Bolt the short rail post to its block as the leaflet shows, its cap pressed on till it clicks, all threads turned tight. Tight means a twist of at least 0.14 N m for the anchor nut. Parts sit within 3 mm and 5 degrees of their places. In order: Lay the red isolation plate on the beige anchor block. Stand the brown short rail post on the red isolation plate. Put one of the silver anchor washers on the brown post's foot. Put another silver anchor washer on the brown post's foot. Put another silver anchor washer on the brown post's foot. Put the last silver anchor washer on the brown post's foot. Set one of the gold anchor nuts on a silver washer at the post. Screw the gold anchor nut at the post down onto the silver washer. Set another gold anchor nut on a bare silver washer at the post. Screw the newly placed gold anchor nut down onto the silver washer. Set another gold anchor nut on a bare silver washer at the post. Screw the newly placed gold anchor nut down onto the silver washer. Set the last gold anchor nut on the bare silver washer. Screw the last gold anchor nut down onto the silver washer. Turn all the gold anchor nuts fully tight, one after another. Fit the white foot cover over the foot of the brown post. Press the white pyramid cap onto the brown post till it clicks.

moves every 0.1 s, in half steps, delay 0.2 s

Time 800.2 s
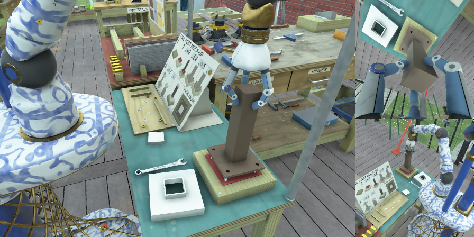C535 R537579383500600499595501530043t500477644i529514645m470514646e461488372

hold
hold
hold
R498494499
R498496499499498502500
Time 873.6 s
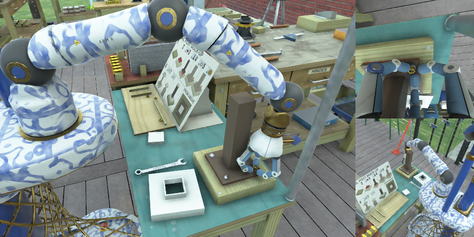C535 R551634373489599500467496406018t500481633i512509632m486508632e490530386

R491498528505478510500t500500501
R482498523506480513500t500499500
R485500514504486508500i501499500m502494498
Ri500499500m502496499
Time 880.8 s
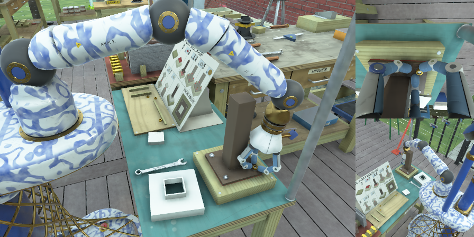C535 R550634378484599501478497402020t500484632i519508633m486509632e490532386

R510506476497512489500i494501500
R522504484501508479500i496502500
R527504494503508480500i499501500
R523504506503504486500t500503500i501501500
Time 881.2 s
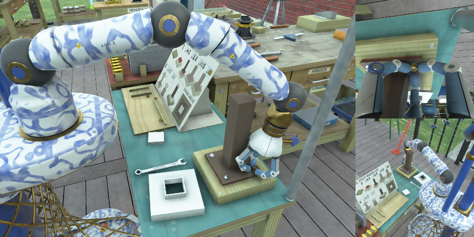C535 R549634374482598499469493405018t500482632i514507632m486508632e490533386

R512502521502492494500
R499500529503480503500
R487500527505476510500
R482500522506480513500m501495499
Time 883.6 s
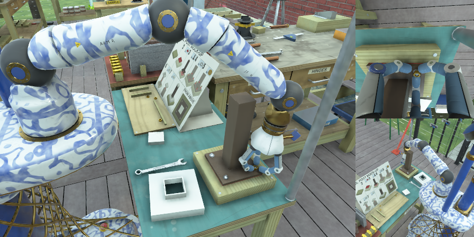C535 R552635378488599502478499402019t500484632i514508632m484511634e490531386

R486506472491516509500i495502500m500501500
R497506470495516496500i492505500m500501500
R513506479499512483500i494503500
R525504489501508479500t500503499i496504500
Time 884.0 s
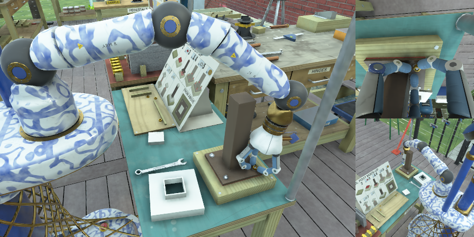C535 R548634374479598499471493404019t500482633i517505632m486508632e491533386

R528504499502508482500t500502499i497502500m501499500
R519502513503500491500t500503499i501501500m500500501
R508500526503486499500t500502500
R495500528504478506500t500501501m500499500
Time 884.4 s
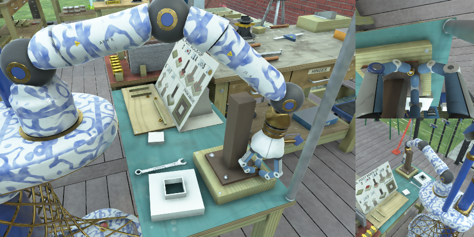C535 R552635373491600500466497406016t500483632i512508632m486508632e490530386

R483500526507478511500
R475500513503488516500m499492499
R474500496494502519500m501494498
R479502480491514516500i497500500m501498499
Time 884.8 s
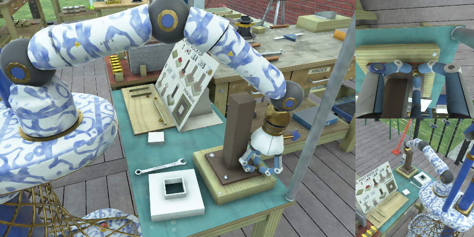C535 R552635378488599502478499403019t500484633i514508632m485512634e490531386

R486504472492518510500i494501500m501501500
R497506472495516496500i492503500
R515506480497510482500t500500499i494502500m500501500
R525506489501508479500i496503500
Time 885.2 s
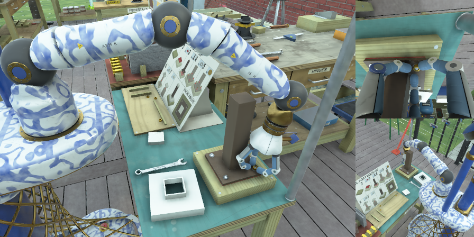C535 R548634375479598499472493404018t500484633i518506632m486507632e491534386

R528504499504508482500i500502500
R519504513503498491500t500503499i501500500
R506500525503486499500t500502500i502500501
R495500528503478505500t500501500i502500501
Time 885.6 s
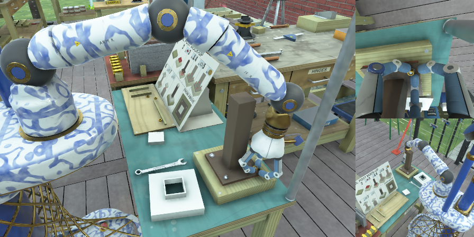C535 R552635373491600500466497406016t500483632i512509632m486508632e490531386

R484500524505478510500t500500501
R475500513503488516500m502494499
R474500496496504518500t500499500m502494498
R485502487494508506500m501498500
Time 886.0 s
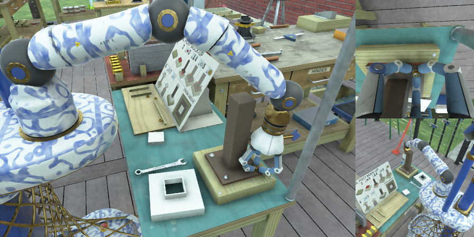C535 R551635378487599502479499402019t500484633i515509633m485510633e490531387

R503504486493504489500i495500499
R508502490495502484500m500501500
R506500496i496502500
Ri498502500
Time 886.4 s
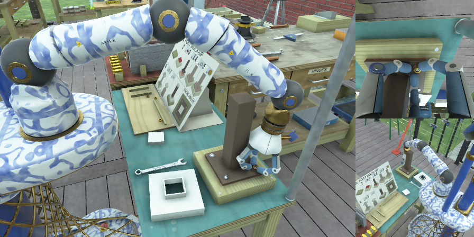C535 R550634376486599498476495403018t500484632i517507633m486507633e490531387

Ri499501500
hold
Ri501500500
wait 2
R488500504503500511500
R479500506505500523500
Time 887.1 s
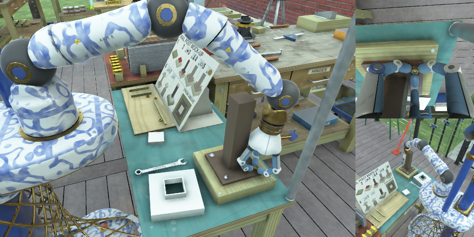C535 R551634375490599497475495403017t500483632i514508632m486508632e489529388

R485502495500506519500
R494504481495514509500i496499499
R507504479496514492500
R520504484500510481500
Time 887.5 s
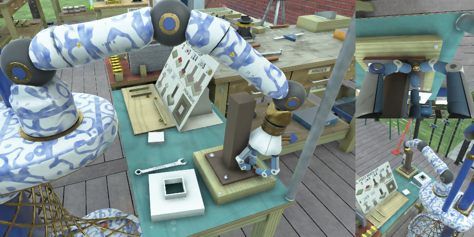C535 R548634375479598499474494404018t500483632i517508632m486508632e490533387

R532502492501508477500t500502500
R533504503504506482500t500504499
R517502518503494492500t500504499i501500500
R504500527502482501500i501500501
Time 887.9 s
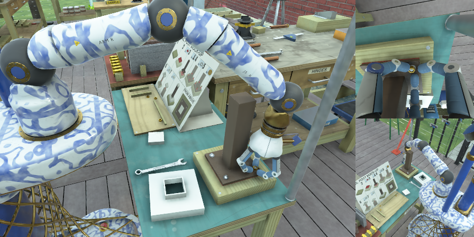C535 R551635373489599499467496406018t500481633i514508632m486508632e490531386

R491500528504476508500t500500501
R480498523506480513500
R476498509501494517500t500499500
R475500492494508519500m501497499
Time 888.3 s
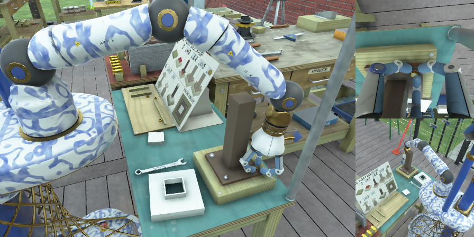C535 R552635377488599501477499403018t500484633i514508632m485512633e490531387

R480504479493514515500m500499500
R488506473494516506500i492503499
R504506474496514492500i493501499
R520506484498510480500i495502499
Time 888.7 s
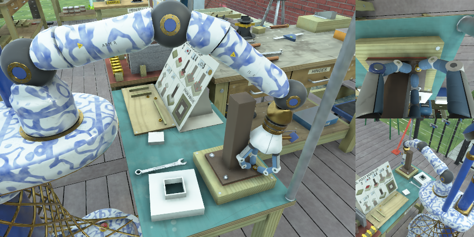C535 R549634376479598499475494403020t500484633i520506633m486508632e491534387

R528504491501508477500i499501500
R529504501504506482500t500503500i501501500
R518504516503494492500t500503500
R503500528501482503500
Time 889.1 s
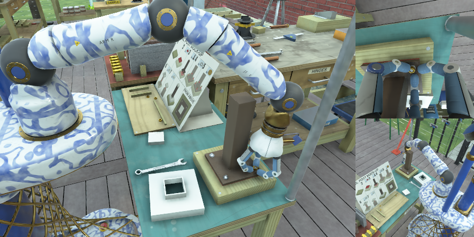C535 R552635373490600500466497406017t500482632i512508632m486508632e490530386

R491500528503478509500
R480500523506480513500t500499500m501496499
R474500508501492515500m502494499
R473500491494506517500i500499501m502496499
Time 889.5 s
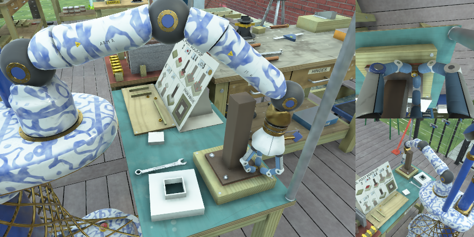C535 R552635376489599501475498403019t500484633i514509632m485514634e490531386

R480502479491516514500m500499500
R490506473492518506500i494500500
R506506477496514492500i493501499
R518504483500510481500i495502500
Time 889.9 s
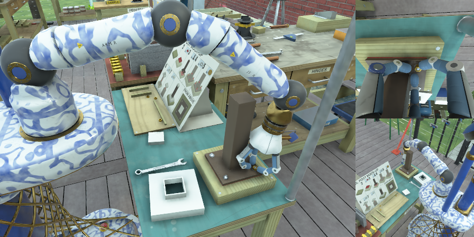C535 R548634376479598499475494403019t500483633i520506633m486507632e491533387

R527504490501508479500i498502500
R527504503503506484500t500503500i501501500
R518504516503494492500
R504500527502482501500t500502500
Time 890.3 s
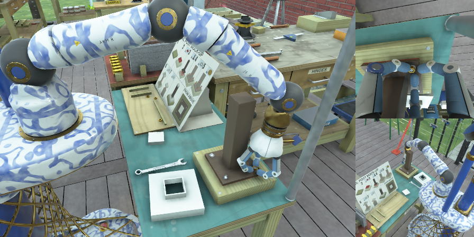C535 R551635373489599500467496406018t500481633i512508632m486508633e490530386

R491500528504478508500t500500501
R480500523506480513500t500499500m501496499
R474500508501492517500m502494499
R475500492494506519500m501496499
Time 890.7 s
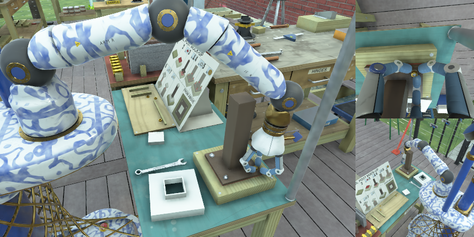C535 R552635376489599501475498403019t500484633i514508632m485514634e490531387

R482504479491516514500i496500500m500499500
R489506471494518506500i494500500
R504506474496514492500i493501500
R518504483498510480500i495502500
